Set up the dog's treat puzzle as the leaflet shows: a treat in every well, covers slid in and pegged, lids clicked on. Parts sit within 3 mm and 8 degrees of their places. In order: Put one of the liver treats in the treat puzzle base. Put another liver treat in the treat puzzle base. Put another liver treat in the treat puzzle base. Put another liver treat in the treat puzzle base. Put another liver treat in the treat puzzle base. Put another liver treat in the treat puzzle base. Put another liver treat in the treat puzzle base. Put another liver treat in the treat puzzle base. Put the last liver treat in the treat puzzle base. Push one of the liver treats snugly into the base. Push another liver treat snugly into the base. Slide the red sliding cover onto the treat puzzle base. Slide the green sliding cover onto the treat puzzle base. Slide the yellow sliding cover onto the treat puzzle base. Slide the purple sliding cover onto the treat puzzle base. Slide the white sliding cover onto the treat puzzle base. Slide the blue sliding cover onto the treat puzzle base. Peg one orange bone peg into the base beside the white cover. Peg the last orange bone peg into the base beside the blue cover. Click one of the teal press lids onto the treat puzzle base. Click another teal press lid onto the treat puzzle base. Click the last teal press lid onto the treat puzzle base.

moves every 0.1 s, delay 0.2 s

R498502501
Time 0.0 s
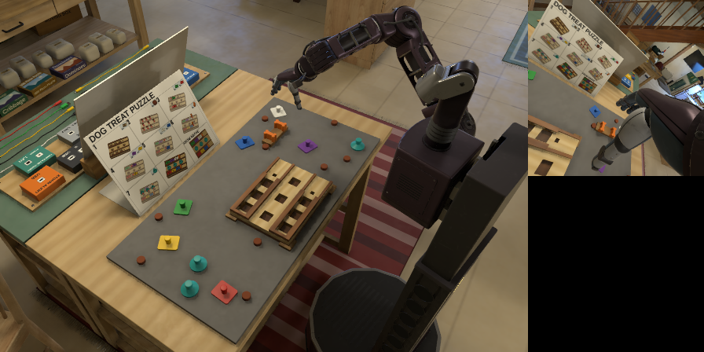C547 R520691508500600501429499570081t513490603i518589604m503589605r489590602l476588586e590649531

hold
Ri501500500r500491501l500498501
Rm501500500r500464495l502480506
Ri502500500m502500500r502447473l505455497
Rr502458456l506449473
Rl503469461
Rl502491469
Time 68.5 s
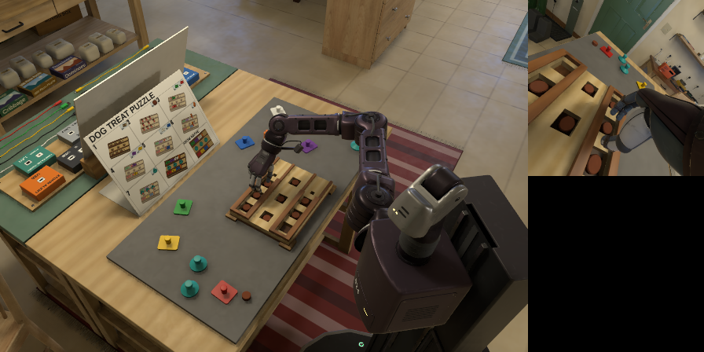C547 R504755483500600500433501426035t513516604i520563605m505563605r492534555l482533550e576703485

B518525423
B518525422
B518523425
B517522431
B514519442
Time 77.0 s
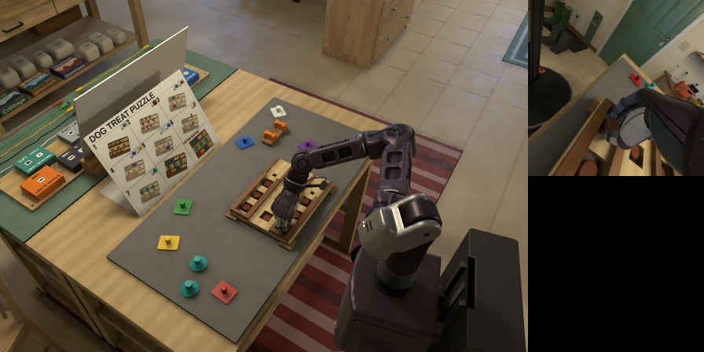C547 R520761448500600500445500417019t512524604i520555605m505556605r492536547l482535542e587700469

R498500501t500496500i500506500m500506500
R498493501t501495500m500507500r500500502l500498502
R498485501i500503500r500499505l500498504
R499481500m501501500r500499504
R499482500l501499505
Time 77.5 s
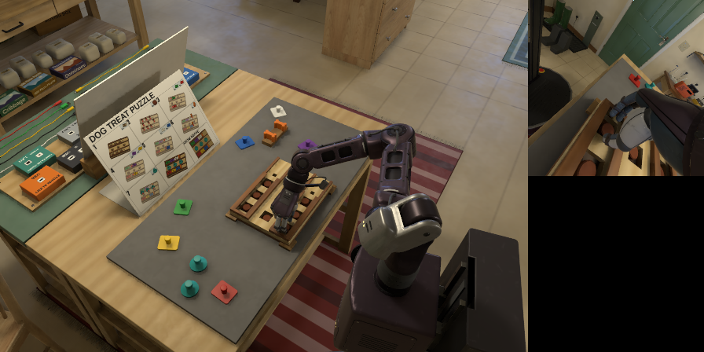C547 R520760448500600500445500417030t512519604i520561605m505562605r492535548l482534543e587700469

R498489501r499501503
Rr499500504l500500503
hold
Rl500500501
hold
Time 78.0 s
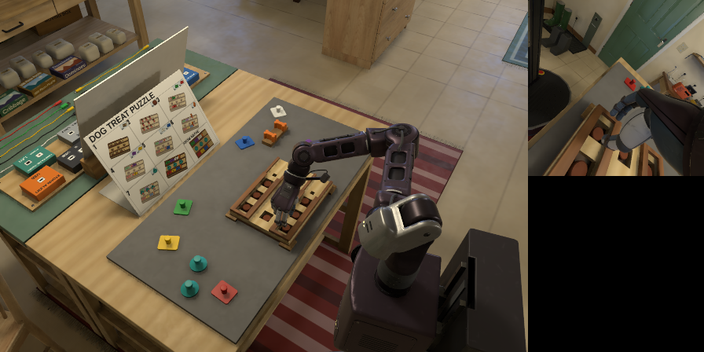C547 R520754448500600500445500417032t513517604i520561605m506562605r491534554l482533549e589699468

Rt504501500i500504500
Rt524513498i501519499m500511503r500500504l500500501
Rt540531488i502538492m500532501r499508529l500500512
Rt539547474i502545484m499548493r496543545l494519534
Rt516553464i501537479m498548482r494579526l485554530
Rt493543468i500520485m498530484r495574500l484564510
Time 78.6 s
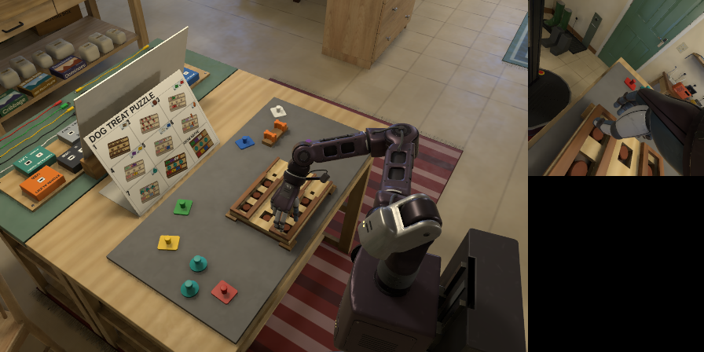C547 R520754448500600500445500417039t546536599i522590602m506585608r491535575l482532558e589699468

Rt489523483i500509492r498542485l489550488
Rt493507496i500502498m500502499r500512492l497521488
Rt497497505i501494506m500478513r501495504l499505496
Rt493491511i502486512m500433509r503459514l502481511
Rt486486513i502483513m501415475r505423494l510445508
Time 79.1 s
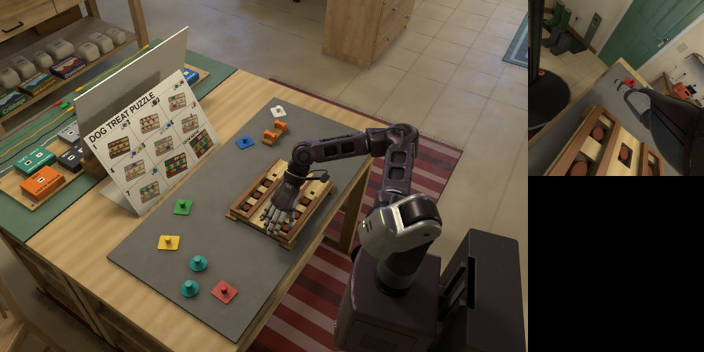C547 R520754448500600500445500417023t551584565i522618584m504622592r486616588l466601575e589699468

Rt481485510i501481511m501439452r505428460l515434479
Rt484490505m501477458r502461449l512455460
Rt492494502i500492504m500497482l507486467
Rt498498500m500500494l502499488
Rt500498500m500501496l501501496
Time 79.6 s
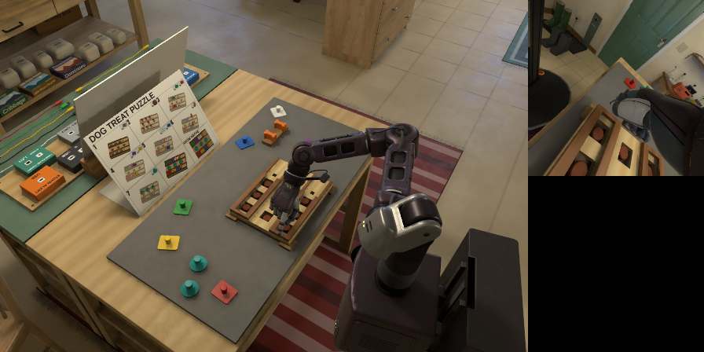C547 R520754448500600500445500417000t529568579i524594601m505533559r491531555l481531554e589699468

R501502505500502500500r500500499l500501497
R506505513500505500500l500501498
R512510524500509500500m500500499l500500499
R517515532500512500500
R515519529500511500500
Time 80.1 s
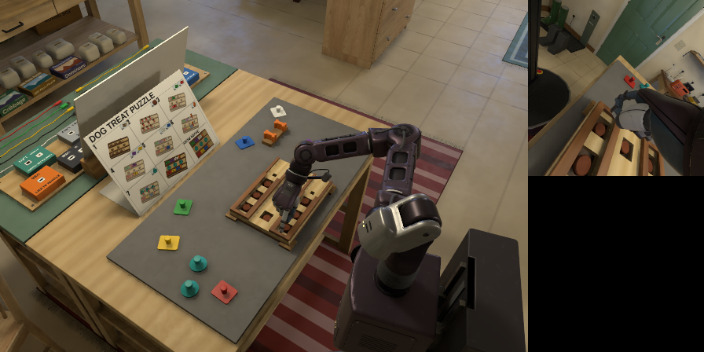C547 R523755453500600500440500420000t528565580i524592602m505534554r492531550l481532546e592699467

R509522519500507499500
R503520508500503499500
R499516503
R499511501
R498506500
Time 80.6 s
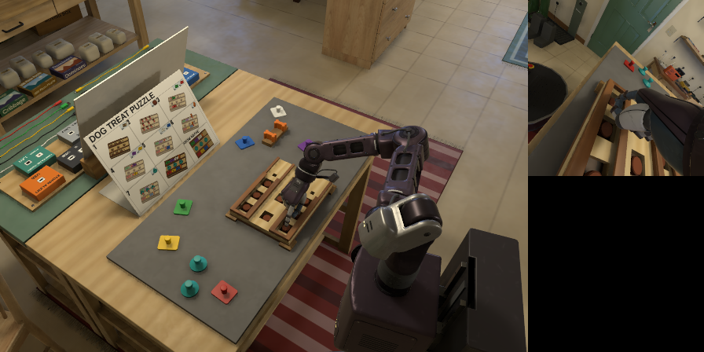C547 R527763461501600500432500427000t528565580i524592602m505534554r492531549l481532546e595699466

R497503499
R497503498
R498497499500501500500
R499488500
R505482509501503500500
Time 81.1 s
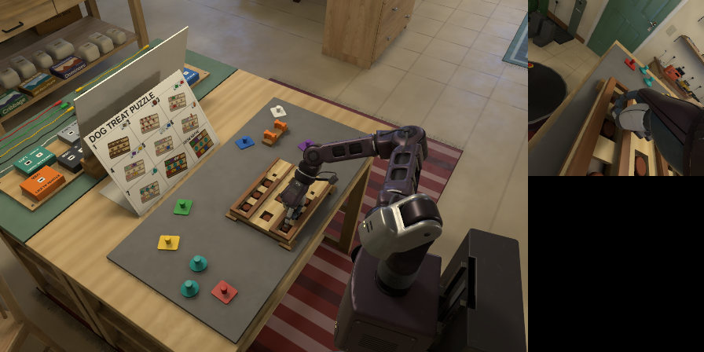C547 R527764461500600500431500427000t528565580i524592602m505534554r492531549l481532546e594699466

R514484522501506500500
R524491535500510500500
R530497542500512500500
R533501544500513499500
R531503542500512499500
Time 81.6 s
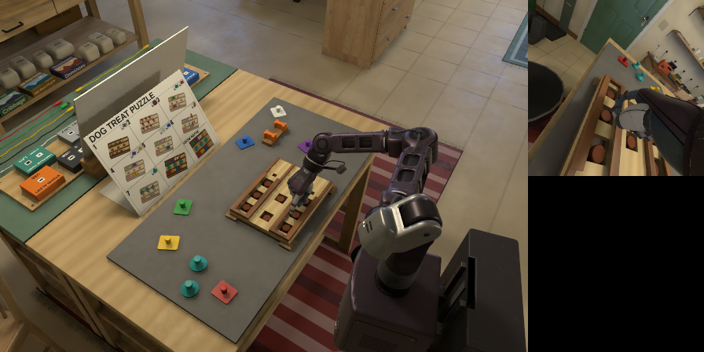C547 R534758470500600500424500434000t528565580i524592602m505534554r492531549l481532546e600698463

R524508534500510499500
R513515521500506500500
R505518510
R500516504
R499511500
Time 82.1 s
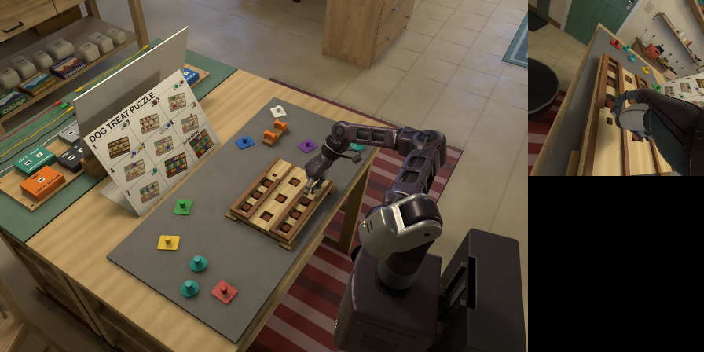C547 R546761485500600500415500447000t528565580i524592602m505534554r492531549l481532546e605698461

R499506498
R499502496
R499502496
R499502496
R499502496
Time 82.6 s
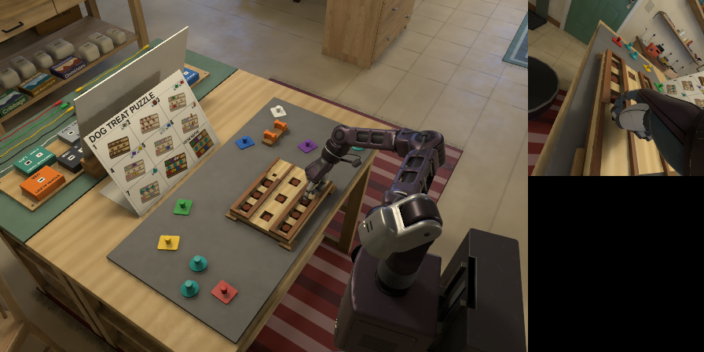C547 R546764485500600500415500447000t528565580i524592602m505534554r492531549l481532546e604699461

R499498497
R499490499501501499500
R497484505501502499500
R495484514500504500500
R492489526500506500500
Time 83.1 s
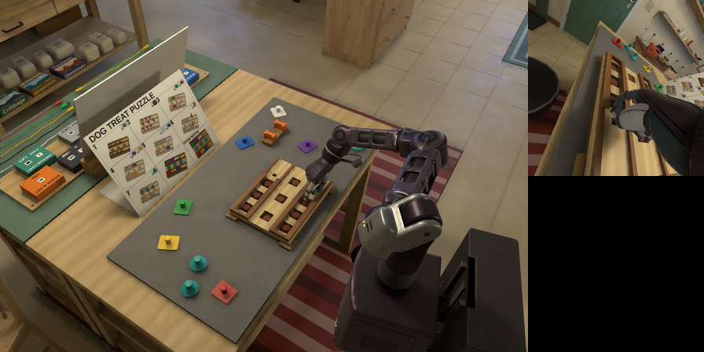C547 R546762483500600500415500448000t528565580i524592602m505534554r492531549l481532546e606698460

R489495536500509500500
R488501539500510500500
R490506536500509500500
R493511527500507500500
R496515516
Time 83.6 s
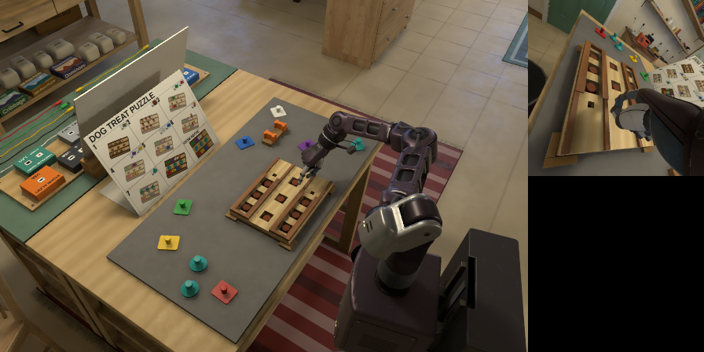C547 R542758497500600500409500459000t528565580i524592602m505534554r492531549l481532546e600698464

R498516507
R499514503
R498510501
R497506501
R497503500
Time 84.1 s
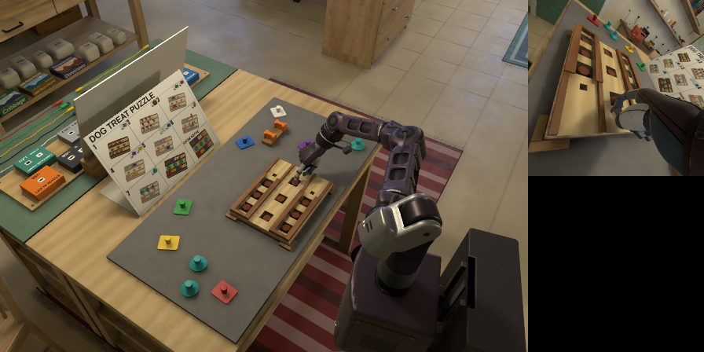C547 R541764503500600500407500463000t528565580i524592602m505534554r492531549l481532546e593700467

R496502499
R496497499
R496489499
R490484498500499499500
R480485494500497500500
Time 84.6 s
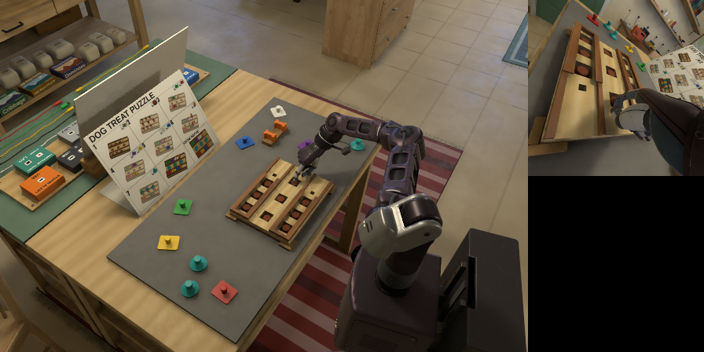C547 R540764503500600500407500463000t528565580i524592602m505534554r492531549l481532546e593700467

R467490490500495500500
R457495487500494500500
R452498486500493500500
R450500485500493500500
R453502485500493500500
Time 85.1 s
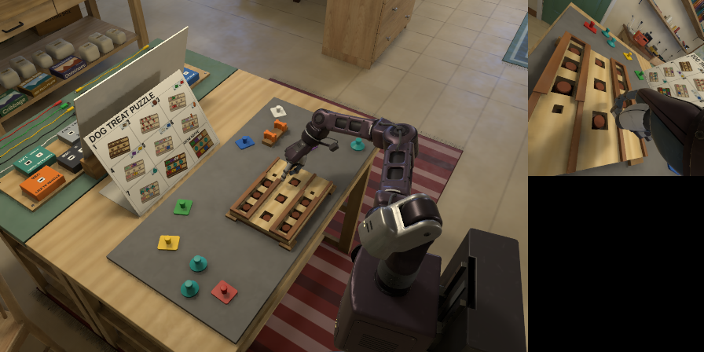C547 R527758498500600500410500457000t528565580i524592602m505534554r492531549l481532546e589699468

R458505487500494500500e490497502
R468511491500495500500e496495501
R480517495e504496500
R491519499e512498499
R497515501e518498498
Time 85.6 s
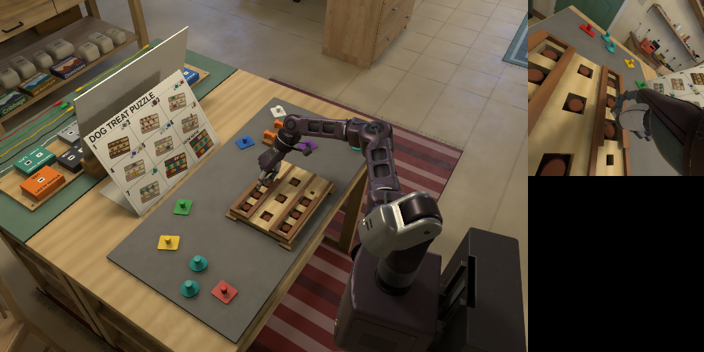C547 R508761491500600500415500448000t528565580i524592602m505534554r492531549l481532546e571700472

R499510501e521497498
Re524496498
R500503500
R500503499
R500498499
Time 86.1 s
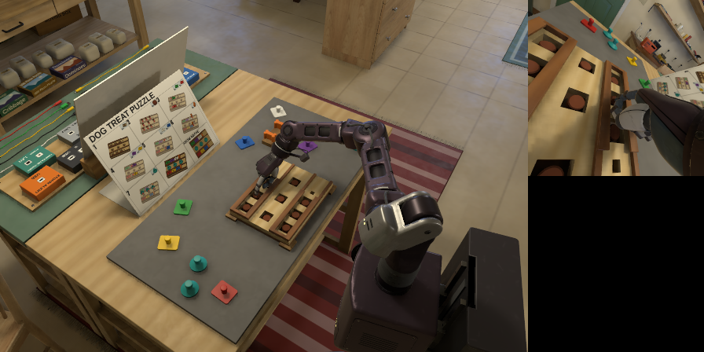C547 R507764491500600500415500448000t528565580i524593602m505534554r492531549l481532546e570701472

R498490499
R494484496500498499500
R487484488500497499500
R485490487500496500500
R489496492
